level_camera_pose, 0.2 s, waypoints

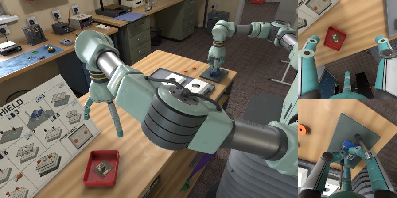R 366 612 1034, 0 100 0, 74 0 -68, 7, tips 0 -5 145, 13 5 146, -13 7 145. L -144 435 460, 0 100 0, 54 0 84, 142, tips 0 82 147, 71 -41 147, -71 -41 147. Base. Camera 655, -3 62 78, 100 5 0
R591653509500600500574500432007t500500500i500500500m500500500 L464609365500600500554500584142t500500500i500500500m500500500 B500500500

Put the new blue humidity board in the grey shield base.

R592653509501600500574500432000t499505497i490498496m509496495
